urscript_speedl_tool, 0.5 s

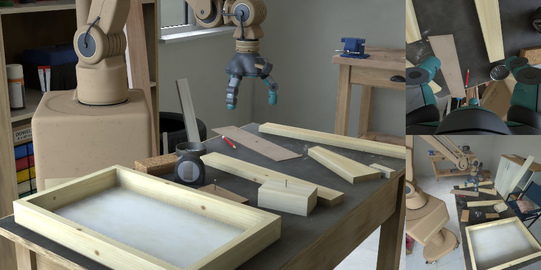R 113 328 1414, -1 100 0, -100 -1 8, 116, tips 0 -69 119, 59 34 120, -59 34 120. Camera 499, 0 29 96, 100 0 0

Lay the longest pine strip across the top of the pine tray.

speedl(in_tool([-0.102, -0.176, 0.018, 0.00, 0.00, -0.70]), a=5)
rq_move(32)
set_thumb([0.000, 0.000, 0.000])
set_index([0.000, 0.000, 0.000])
set_middle([0.000, 0.000, 0.000])
